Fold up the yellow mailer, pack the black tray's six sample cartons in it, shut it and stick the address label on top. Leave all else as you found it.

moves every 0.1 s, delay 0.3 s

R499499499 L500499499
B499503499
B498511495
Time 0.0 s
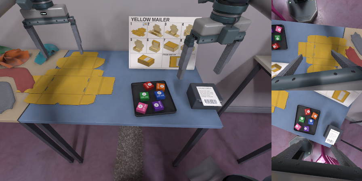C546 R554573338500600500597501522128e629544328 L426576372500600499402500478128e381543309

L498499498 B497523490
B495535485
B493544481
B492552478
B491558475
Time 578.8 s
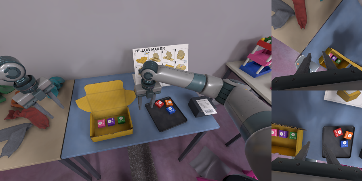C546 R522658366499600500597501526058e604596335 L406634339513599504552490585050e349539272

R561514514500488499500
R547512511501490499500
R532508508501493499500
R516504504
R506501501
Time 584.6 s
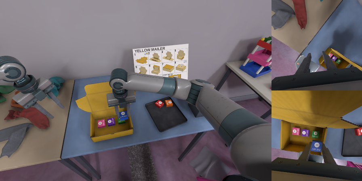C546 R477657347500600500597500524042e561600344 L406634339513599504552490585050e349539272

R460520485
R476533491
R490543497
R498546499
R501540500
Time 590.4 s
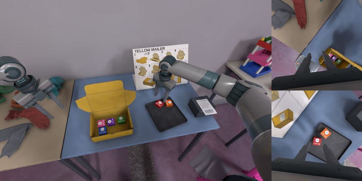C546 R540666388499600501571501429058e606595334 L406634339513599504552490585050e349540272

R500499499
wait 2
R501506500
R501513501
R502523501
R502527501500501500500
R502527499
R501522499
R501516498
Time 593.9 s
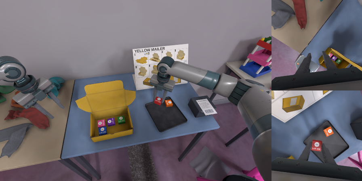C546 R535662380499600501594501465042e607594334 L406634339513599504552490585050e349540272

R462491465499467500500
R447493464499475500500e464504516
R436495465499484500500e451507519
R428497466e440510519
R425497467
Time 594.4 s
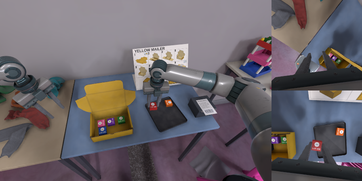C546 R524659367499600500599501514042e605593336 L406634339513599504552490585050e348540272

R423496468
R424497469
R427498470
R435501473
R451513479
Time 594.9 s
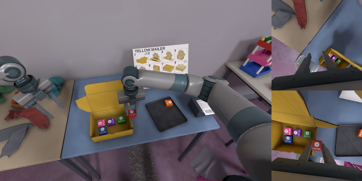C546 R488657351500600499597500524042e572598344 L406634339513599504552490585050e349539272

R468527485
R485540491e487518490
R496545495
R501541498
R501532499
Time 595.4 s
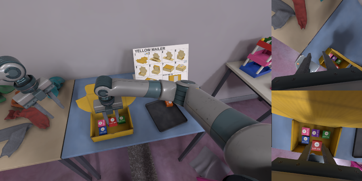C546 R468665342500600499597500524042e553604342 L407634339513599504552490585050e349539272

R501521499501499501500
R501513499
R501506500
R501502500500500500514
R501500500500500500508
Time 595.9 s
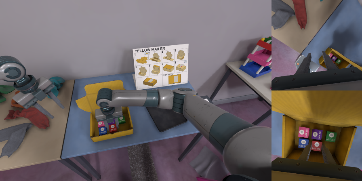C546 R467679342499600500597501525042e553610338 L406634339513599504552490585050e349539272

hold
hold
hold
R501498499
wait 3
R501491499
R501480499
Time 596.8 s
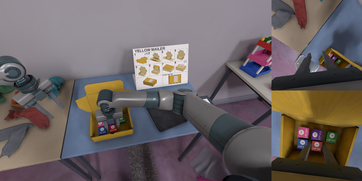C546 R467680342499600500597501525050e553610338 L406634339513599504552490585050e349539272

R501463499
R502451500
R508451503e504475514
R518459507500500500505
R536474512
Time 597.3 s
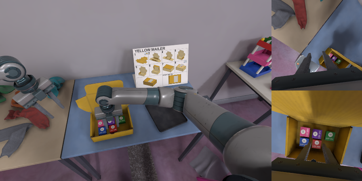C546 R467669342499600500597501525050e553606340 L406634339513599504552490585050e349539272

R552485517499500499503
R565494524
R571498527
R573500528
R573500528e565486490
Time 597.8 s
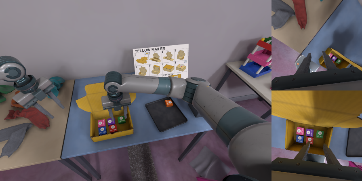C546 R484658349499600500597501525058e568599344 L407634339513599504552490585050e349539272

R572501528500501500500
R571503530
R570505532500502500500
R569506534500503499500
R567508538500504499500
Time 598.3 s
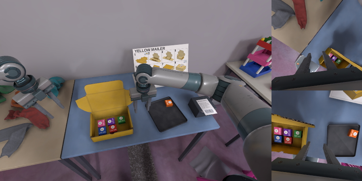C546 R515659362499600499597501524058e597594339 L406634339513599504552490585050e349540272

R564509541501505499500
R560511543501505500500e522491490
R553511541501505500500e515491494
R541508533501504500500e507494498
R528505522501503499500
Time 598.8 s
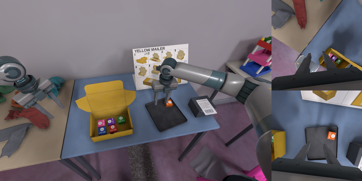C546 R544663380499600499598501518058e614590332 L406634339513599504552490585050e349540272

R515502511 L500499499
R506500504
hold
hold
R501506499
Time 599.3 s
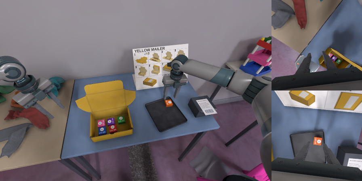C546 R556665390500600499599500514058e617588331 L406634339513599504552490585050e349540272

R501515499
R502524499
R502529500
R502527500
R501523500
R500515499
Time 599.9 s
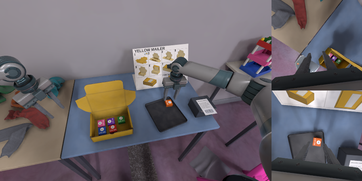C546 R556670390500600500599500514058e616590330 L406634339513599504552490585050e349540272

R499510498
R500505498
hold
hold
R500499500500500500478
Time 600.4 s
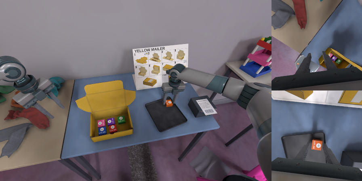C546 R557680390500600500599500514058e614594330 L406634339513599504552490585050e349540272

hold
R500498499
hold
hold
R500499499500500500493
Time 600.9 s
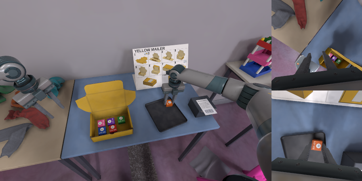C546 R557680390500600500599500514042e614595330 L406634339513599504552490585050e349540272

R500499499500500500504
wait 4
R501490499
R500479498
R495465495
R486458489500499501500
R473461477500497500500e499487507
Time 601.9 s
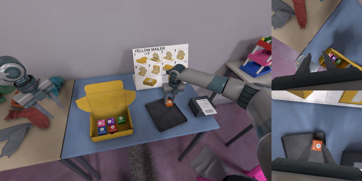C546 R557677390500600500599500514042e615593329 L406634339513599504552490585050e349540272

R459469467499496500500
R447479457499495500500
R439484453499494500500
R433488452499495500500
R430490454499496500500e456511519
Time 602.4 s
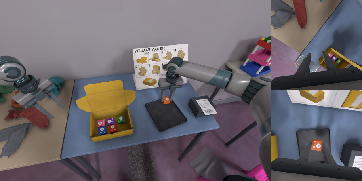C546 R546663382500600500598500517042e616589331 L406634339513599504552490585050e348539272

R429492457
R429494460500498500500
R428497462
R428498464
R433500466
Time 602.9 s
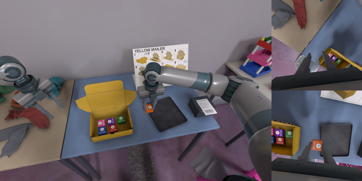C546 R513659360500600500597500524042e595595340 L406634339513599504552490585050e349540272

R441504469500500501500e443512505
R457515477e459513500
R473528485e475516495
R489540492
R498545496
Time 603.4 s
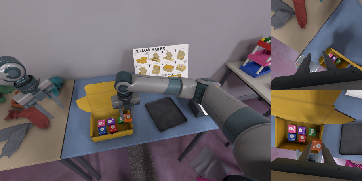C546 R487659346501600500597499524042e573600343 L406634339513599504552490585050e349539272

R501540499500500501500
R501530500
R500519500
R500512500
hold
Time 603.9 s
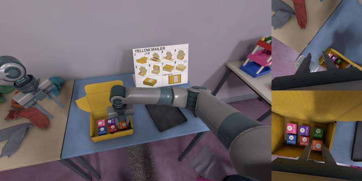C546 R482678344500600499597500524042e567609339 L406634339513599504552490585050e349539272

R501502499500500500514
R501500499500500500508
hold
hold
hold
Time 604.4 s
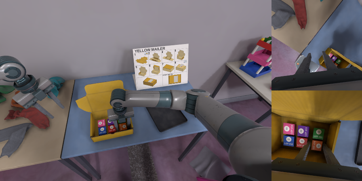C546 R482681344500600500597500524056e566611338 L406634339513599504552490585050e349539272

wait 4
R502499500
hold
hold
hold
R501490500
R501478500
R500458500
